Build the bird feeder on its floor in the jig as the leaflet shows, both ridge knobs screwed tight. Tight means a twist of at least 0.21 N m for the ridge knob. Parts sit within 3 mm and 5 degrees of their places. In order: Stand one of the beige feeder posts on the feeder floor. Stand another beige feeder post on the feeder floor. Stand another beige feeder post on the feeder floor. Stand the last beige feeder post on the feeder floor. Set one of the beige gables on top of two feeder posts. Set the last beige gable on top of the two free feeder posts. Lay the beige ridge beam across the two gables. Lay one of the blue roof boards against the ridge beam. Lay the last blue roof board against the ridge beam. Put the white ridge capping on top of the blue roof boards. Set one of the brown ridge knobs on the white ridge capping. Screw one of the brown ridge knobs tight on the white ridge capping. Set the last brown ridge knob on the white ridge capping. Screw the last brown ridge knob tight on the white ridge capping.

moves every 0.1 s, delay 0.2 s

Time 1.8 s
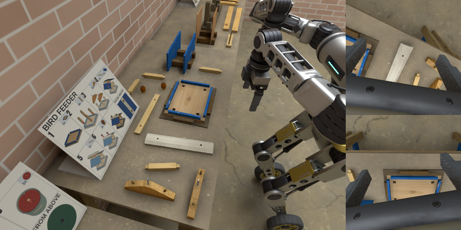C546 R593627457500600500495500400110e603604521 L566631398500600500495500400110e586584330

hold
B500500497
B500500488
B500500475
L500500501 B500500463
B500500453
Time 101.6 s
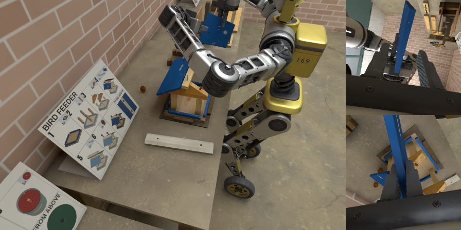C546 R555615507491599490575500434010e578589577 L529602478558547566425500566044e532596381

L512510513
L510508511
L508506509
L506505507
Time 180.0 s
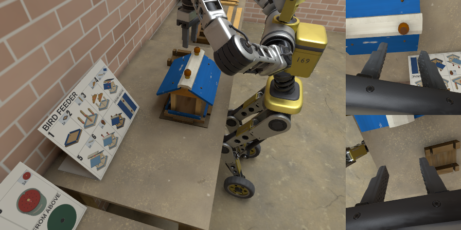C546 R537614510500600500405500531050e579573567 L514601442500600500445499417050e539578382

done
